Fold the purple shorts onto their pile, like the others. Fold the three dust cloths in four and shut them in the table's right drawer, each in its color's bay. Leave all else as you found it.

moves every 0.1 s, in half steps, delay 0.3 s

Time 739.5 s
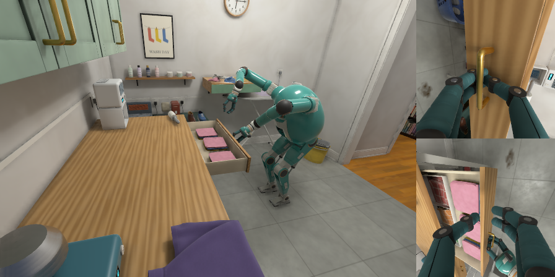C527 R541624631461590479585544531020t500481646i512518647m488518646e582554714 L548661567418553478448415487000t500501643i512496647m488495646e616582526

B510500500
Lm500504498 B510500500
B510500500
B509500500
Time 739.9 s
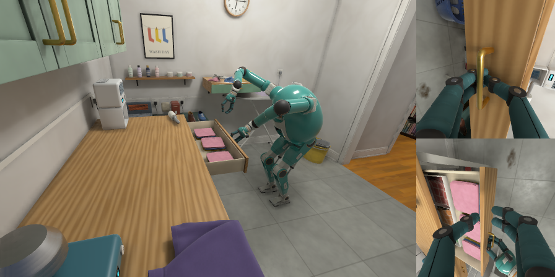C527 R537624630461590479585544531020t500481646i512518647m488518646e578554713 L544661566418553478448415487000t500501643i512496647m488495647e612582525

B509500500
B508500500
B506500500
B505500500
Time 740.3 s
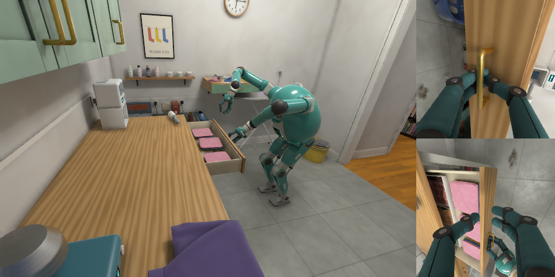C527 R533624629461590479585544531020t500481646i512518647m488518646e574554711 L540661565418553478448415487000t500501643i512496647m488495646e608582524

hold
B502499500
hold
B501500500
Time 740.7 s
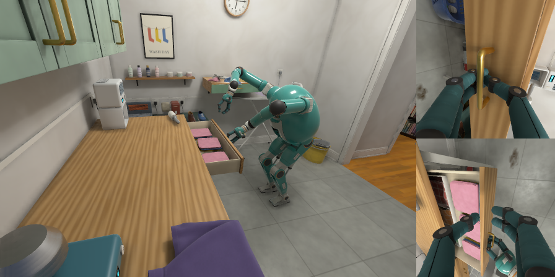C527 R530624628461590479585544531020t500481646i512518647m488518646e571554711 L538661565418553478448415487000t500501643i512497647m488495646e605582523

B503500500
B505500500
B506500500
B507500500
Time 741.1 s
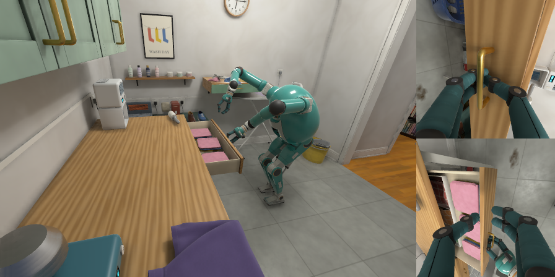C527 R530624628461590479585544531020t500481646i512518647m488518646e571554711 L537661564418553478448415487000t500501643i512496647m488495646e604582523

B509500500
B510500500
B510500500
B510500500
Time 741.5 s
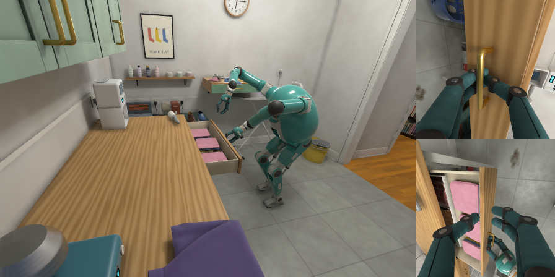C527 R527624628461590479585544531020t500481646i512518647m488518646e568554710 L534661564418553478448415487000t500501643i512496647m488495646e602582522

B510500500
B509500500
B509500500
B508500500
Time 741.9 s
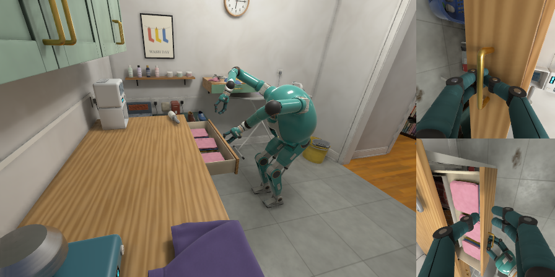C527 R523624626461590479585544531020t500481646i512518647m488518646e564554709 L530661563418553478448415487000t500501643i512496647m488495646e598582521

B508500500
B507500500
B505500500
B503500500
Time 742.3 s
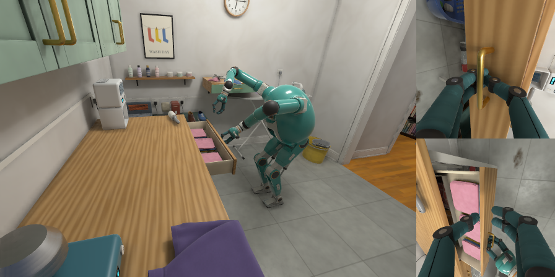C527 R519624625461590479585544531020t500481646i512518647m488518646e560554708 L526661562418553478448415487000t500501643i512497647m488495646e594582520

hold
B501500500
B503500500
B504500500
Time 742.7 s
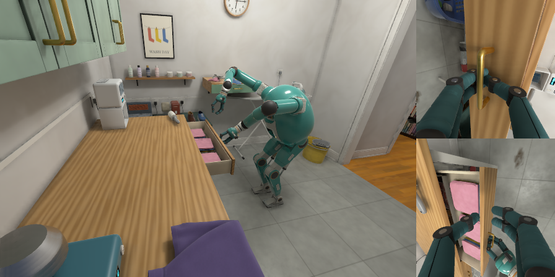C527 R517624625461590479585544531020t500481646i512518647m488518646e558554707 L524661561418553478448415487000t500501643i512497647m488495646e592582520

hold
hold
Lt500502501i500502499m500502500
hold
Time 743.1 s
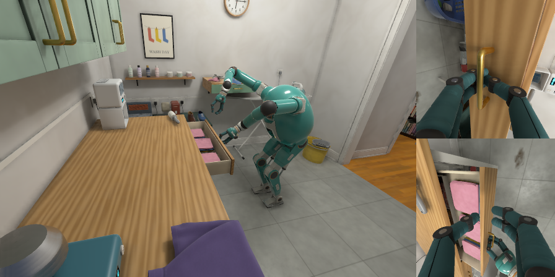C527 R516624624461590479585544531020t500481646i512518647m488518646e557554707 L523661561418553478448415487000t500501643i512497647m488495646e591582519

Lt500501500m500503499
Li500503498
Lt500499500m500504498
Lt500497499i500505497m500505497
Lt500496498i500506497m500506497
Lt500496498i500507497m500507497
L500500500t500494498i500508497m500508497
Lt500493497i500511496m500509496
L498500500t500496498i500506497m500506497
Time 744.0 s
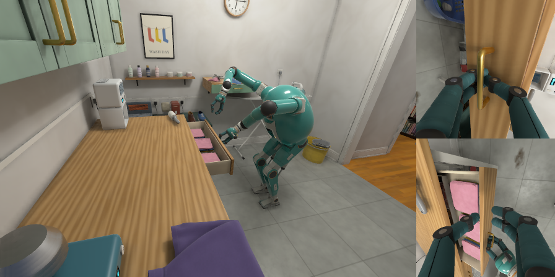C527 R516624624461590479585544531020t500481646i512518647m488518646e557554707 L523661561418553478449415487000t500501643i512496646m488496646e590582519

L492502499t500492496i500511495m500509496
L488502498
L485500495t500495497i500509496m500507497
L479500494t500499500i500505499m500503499
L475500493500500502500
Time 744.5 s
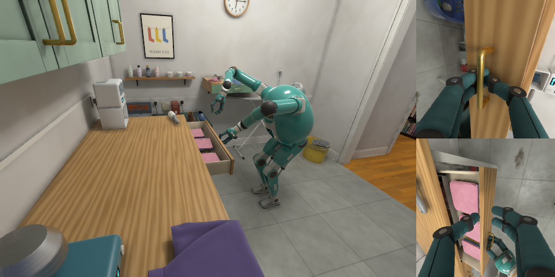C527 R516624625461590479585544531020t500481646i512518647m488518646e557554707 L523661561418553478449415487000t500501643i512497646m488497646e590582519

L473500493t500499500
L473500493i500505498
L471500492500500502500
L469500492
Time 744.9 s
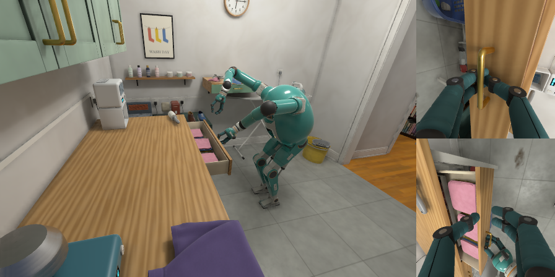C527 R516624625461590479585544531020t500481646i512518647m488518646e557554707 L519661560418553478449415487000t500501644i512497647m488496647e590583519

L467500492500500502500
L467500492
L465502491500500502500
L463502491499500504500
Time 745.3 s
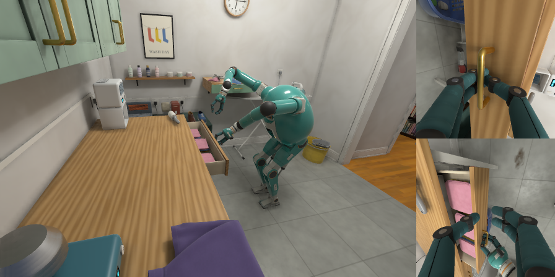C527 R516624625461590479585544531020t500481646i512518647m488518646e557554707 L514661558418552478449415487000t500501643i512497647m488496647e590583520

L463502489
L463500489
L463500491500500502500
L461502491
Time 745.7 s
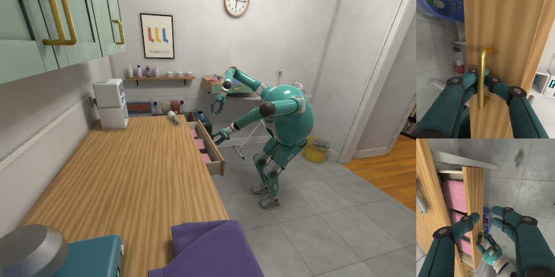C527 R516624625461590479585544531020t500481646i512518647m488518646e557554707 L507661557417551478451414487000t500501644i512497647m488496647e589585521

L461502489
L463500489500500502500
L463502491
L463502491500500502500
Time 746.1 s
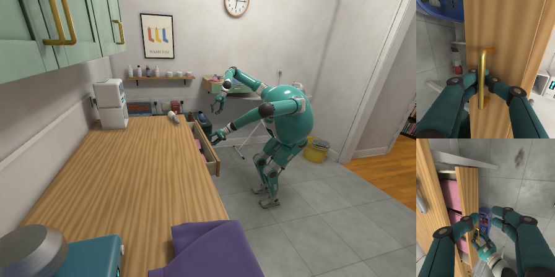C527 R516624625461590479585544531020t500481646i512518647m488518646e557554707 L500661555417550477451414488000t500501644i512497647m488496647e588587523

L465502491t500502501i500500499m500501499
L465502491502500502500i500501499
L467502492t500501501m500503499
L467502490500502502500t500498500i500505498m500506498
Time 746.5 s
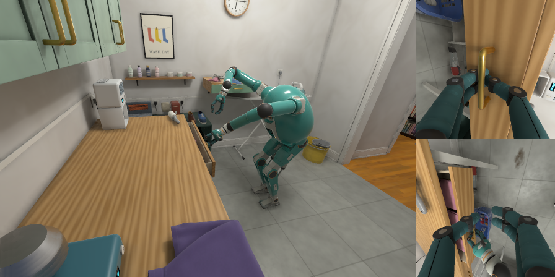C527 R516624625461590479585544531020t500481646i512518647m488518646e557554707 L495661553416549477452413488000t500501644i512497647m488496647e587588524

L469502492t500498499
L471502492500500502500t500499500m500505498
L473502493
L475502493500500502500m500505498
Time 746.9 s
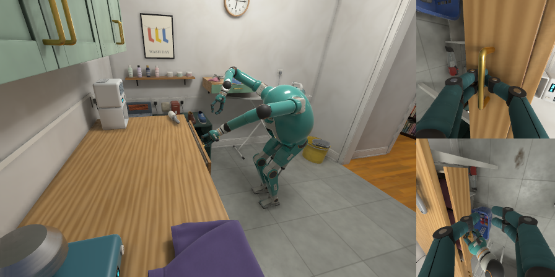C527 R516624625461590479585544531020t500481646i512518647m488518646e557554707 L488661551415549478453413488000t500501643i512496647m488496647e585590526

L477502494t500498499
L479502494500500502500
L483502495t500497499i500506497m500506497
L485500495t500496498i500507497m500507497
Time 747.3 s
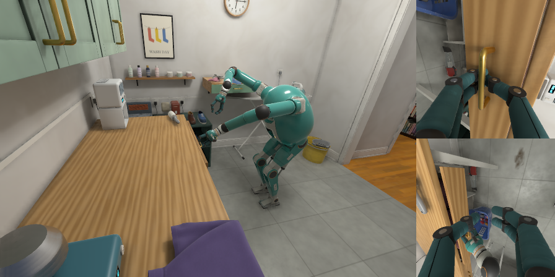C527 R516624625461590479585544531020t500481646i512518647m488518646e557554707 L484661550415548478454412488000t500501643i512496647m488496647e585592527

L487500495t500495498i500508497m500508497
Lt500494497i500508496m500508496
hold
Lt500495498m500507497
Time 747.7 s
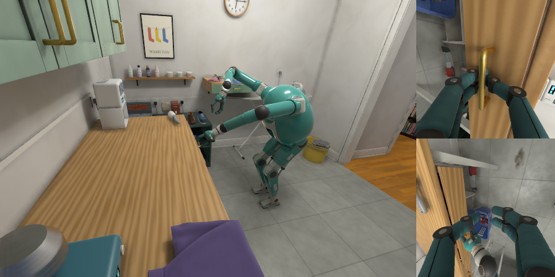C527 R516624625461590479585544531020t500481646i512518647m488518646e557554707 L482662550415547478454412488000t500501643i512496646m488496646e584593529

Lt500493496i500509496m500509496
L492500499t500492496i500510496
L490500498
L489500496i500510495m500510495
L487500495
L487500495
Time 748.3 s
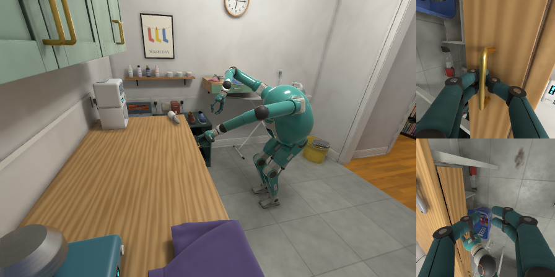C527 R516624624461590479585544531020t500481646i512518647m488518646e557554707 L481662550415547478454412488000t500500643i512497646m488497646e584593529

L487498495t500490494i500512494m500511494
L487498495t500489493m500512494
L487498495t500488493i500513494m500513494
L487498495t500485491i500516492m500515492
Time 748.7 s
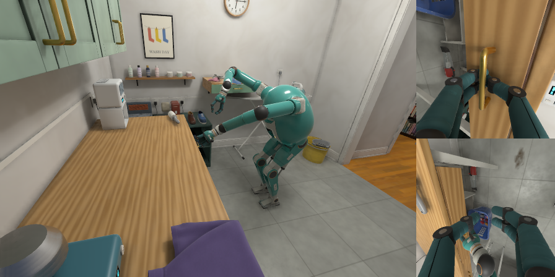C527 R516624625461590479585544531020t500481646i512518647m488518646e557554707 L480662549415547478454412488000t500500643i512497646m488497646e583594530

L487498495m500516492
L487498495t500486491i500515492m500515492
L487498495t500488493i500514493m500514493
L487498495
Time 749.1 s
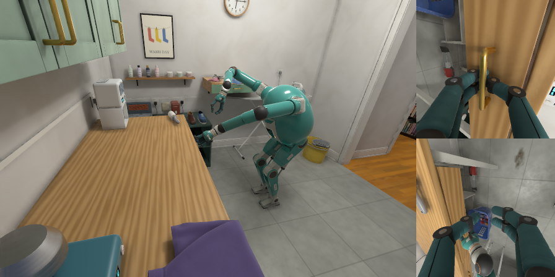C527 R516624625461590479585544531020t500481646i512518647m488518646e557554707 L478662549415548478454412488000t500499642i512497646m488497646e583594531

L487498495t500487492i500515493
L489498496t500488493i500514493
L489498496
L487496495
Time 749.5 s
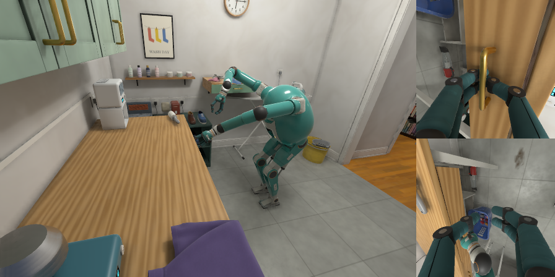C527 R516624625461590479585544531020t500481646i512518647m488518646e557554707 L476662548415548478454412488000t500499642i512497646m488497646e583595532

L487498495m500513493
L487498495
L487498495
L487498495m500514493
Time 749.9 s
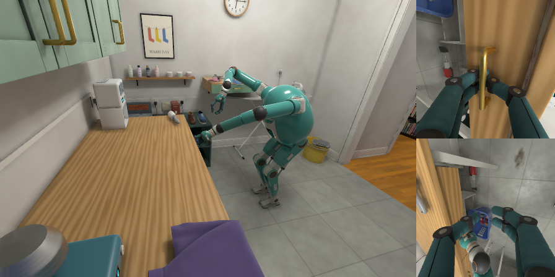C527 R516624625461590479585544531020t500481646i512518647m488518646e557554707 L475662548415548478454412488000t500499642i512497646m488497646e582595532

L485496495t500486492i500515493
L498502500500500500500m500514493
L498500500t500487492
Lt500491495i500511495m500511495
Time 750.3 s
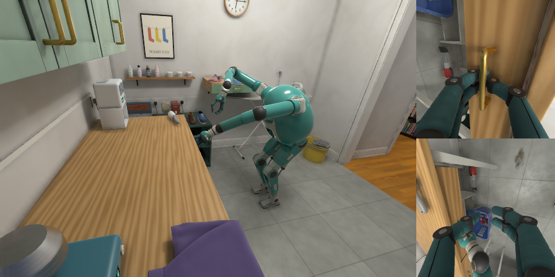C527 R516624625461590479585544531020t500481646i512518647m488518646e557554707 L474662548415548478454412488000t500499642i512497646m488497645e582596533

Li500510495
Lt500491495i500510495m500510495
Lt500492496i500509496m500509496
Lm500510495
Lt500493496m500509496
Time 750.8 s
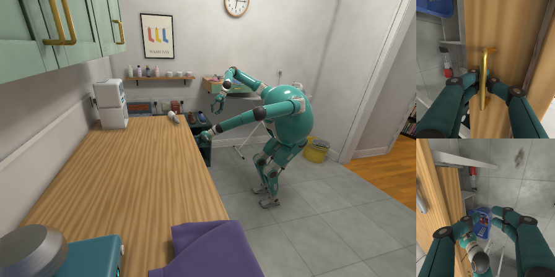C527 R516624625461590479585544531020t500481646i512518647m488518646e557554707 L474662548415548477454412488000t500500643i512498646m488497646e582596533

Lt500494496i500508496m500508496
hold
Lt500491495i500510495m500510495
Lt500487492i500513493m500514493
Lt500486492i500514493
L498498500500500502500t500487492i500513493m500513493
L498496500t500492495i500509495m500509495
L502498500t500505500i500497499m500497499
L504498501t500519503i500484501m500484501
L504500501t500521503i500481501m500484501
L504500501t500519503m500484501
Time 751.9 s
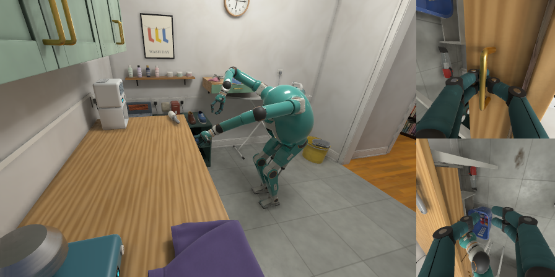C527 R516624624462590479585543531020t500481646i512518647m488518646e557554707 L474662548415547477454412488000t500500642i512498645m488497646e582596533

Lt500517503
Lt500515503m500496500
Lt500516503
Lt500516504
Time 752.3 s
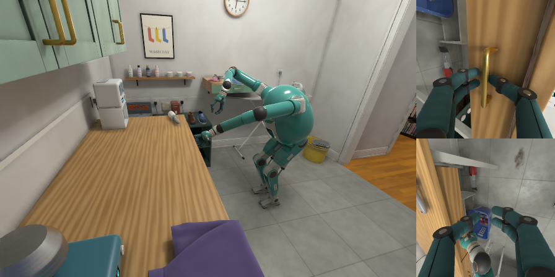C527 R516624624461590479585544531020t500481646i512518647m488518646e557554707 L476662548415547478454412488017t500514643i512480646m488481646e582596532

Lt500517504
Lt500517504
Lt500518505
Lt500518505
Lt500519505
Lt500520505
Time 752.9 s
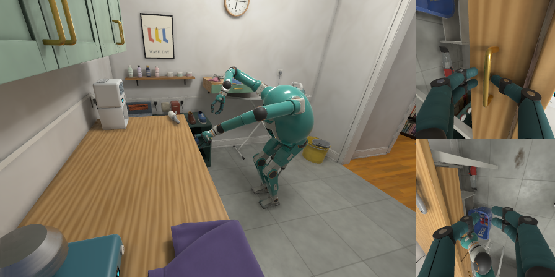C527 R516624624461590479585544531020t500481646i512518647m488518646e557554707 L476662549415548478454412488023t500519643i512478646m488479646e583596532

Lt500520505
Lt500521505
L493488497t500521505
L498484498
L504480499t500521504
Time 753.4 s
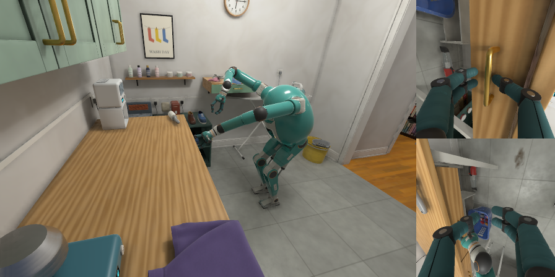C527 R516624624461590479585544531020t500481646i512518647m488518646e557554707 L477663549415548478454412488025t500520644i512478646m488479646e583596532

L510480500
L516478503t500514501
L522478504500500498500t500508500
L529480506501500496500t500495499e509470483
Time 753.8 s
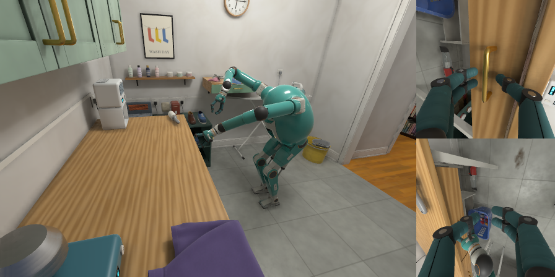C527 R516624625461590479585544531020t500481646i512518647m488518646e557554707 L479660549415547478454412488034t500529647i512478646m488479646e583594530

L533480508501500494500t500486498e509466485
L535480507501500492500t500485498
L537478507502500490500t500490498
L539474507504500489500
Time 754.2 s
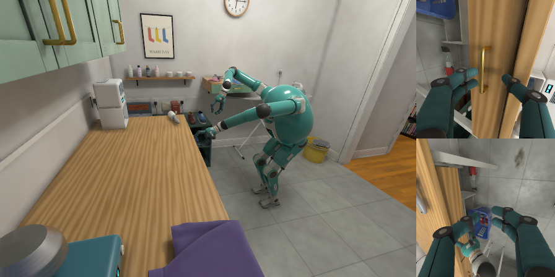C527 R516624624462590479585543531020t500481646i512518647m488518646e557554707 L484656550416549478453413488041t500536648i512478646m488479646e585589526

L541474508504500489500
L541474508502500490500e517458487
L542474506502500490500
L544474506502500488500
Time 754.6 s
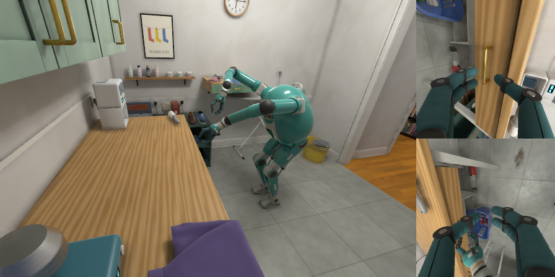C527 R516624624462590479585543531020t500481646i512518647m488518646e557554707 L493650552419555479447417486028t500524646i512478646m488479646e588582522

L546476507503500486500
L544472506505500487500
L542472504505502487500
L540470504505504487500
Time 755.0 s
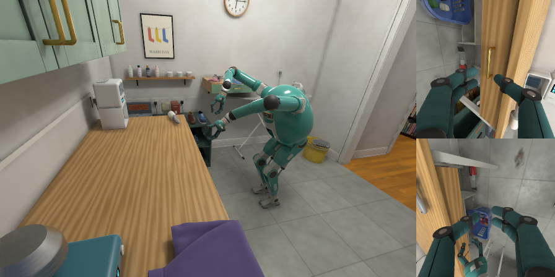C527 R516624624462590479585543531020t500481646i512518647m488518646e557554707 L503645553424562480440421484028t500524646i512478646m488479646e592574519

L540470504507504485500e527462489
L540472504507504485500
L538472503505504487500
L536472503505504487500
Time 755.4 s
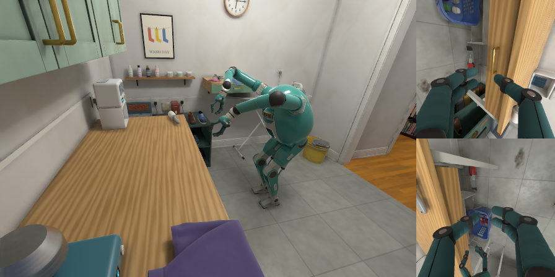C527 R516624624462590479585543531020t500481646i512518647m488518646e557554707 L512639554430570484432428483028t500523646i512478646m488479646e598567515

L532474502505504487500
L530476502504504489500
L528478501504502491500
L526480501504502491500
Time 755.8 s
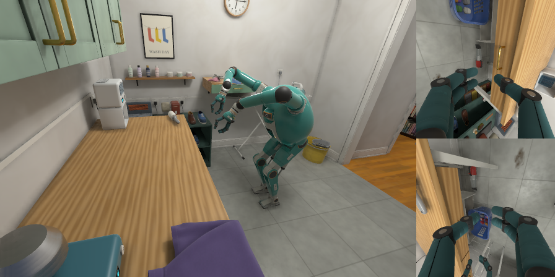C527 R516624624462590479585543531020t500481646i512518647m488518646e557554707 L521633555437577489425436483028t500523646i512478646m488479646e604560512

L522482500502502490500
L518484499501502492500e515484499
L516486501503502494500
L512492500503502496500
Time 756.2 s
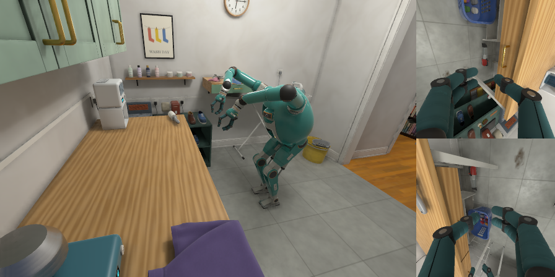C527 R516624624462590479585544531020t500481646i512518647m488518646e557554707 L527628555443582492420443482028t500523646i512478646m488479646e609557509

hold
L500500500
hold
Lt500501500i500499500m500498500
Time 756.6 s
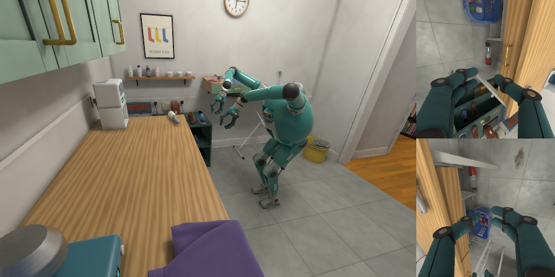C527 R516624624462590479585543531020t500481646i512518647m488518646e557554707 L530626556446584494418446483028t500523646i512478646m488479646e612555508

Rt500491500i500509500m500509500 Lt500509500i500490500m500490500
Rt500483500i500517500m500517500 Lt500517500i500482500m500482500
Rt500476500i500524500m500524500 Lt500523500i500476500m500476500
Rt500474500i500526500m500527500 Lt500526500i500473500m500474500
Rt500474500i500527500m500528500 Lt500527500i500474500m500474500
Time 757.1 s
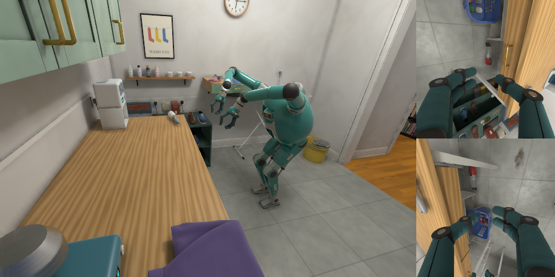C527 R516624624461590479585544531029t500476646i512523647m488522647e557554707 L530626556446584494418446483038t500529646i512473647m488473647e612555508

Rt500475499i500527499m500526499 Lt500528499i500473499m500473499
Rt500477499i500524499m500524499 Lt500516500i500482500m500482500
Rt500484499 Lt500507500i500489499m500489499
Rt500493500m500507500 Lt500504499
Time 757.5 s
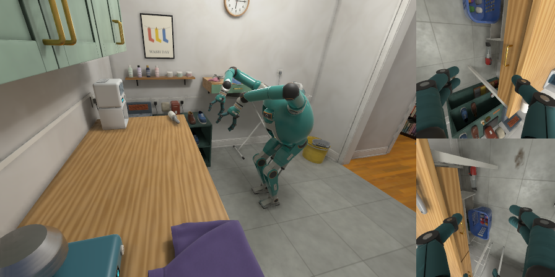C527 R516624624462590479585543531101t500440646i512559648m488559647e557554707 L530626556446584494418446483112t500566646i512437647m488437647e612555508

Rt500497500 Lt500503499i500499500m500499500
Rt500499500
hold
hold
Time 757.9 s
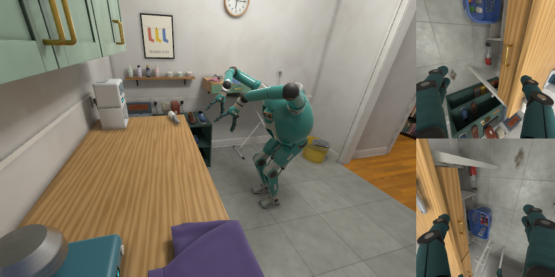C527 R516624624462590479585543531126t500425646i512574647m488574646e557554707 L530626556446584494418446483126t500574646i512426646m488426646e612555508

hold
hold
hold
hold
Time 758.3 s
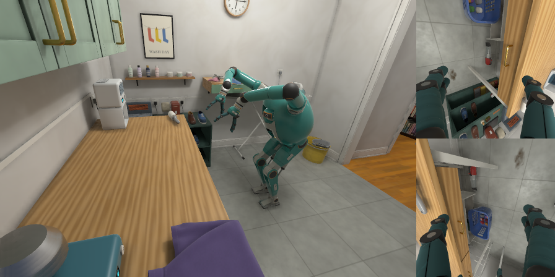C527 R516624624462590479585543531126t500424645i512574647m488574647e557554707 L530626556446584494418446483126t500576645i512426647m488426647e612555508

hold
hold
hold
hold
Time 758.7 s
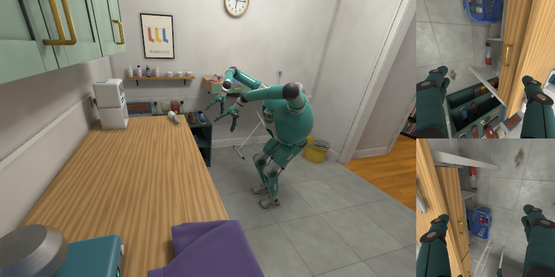C527 R516624624462590479585543531126t500424645i512574647m488574647e557554707 L530626556446584494418446483126t500576645i512426647m488426647e612555508

done
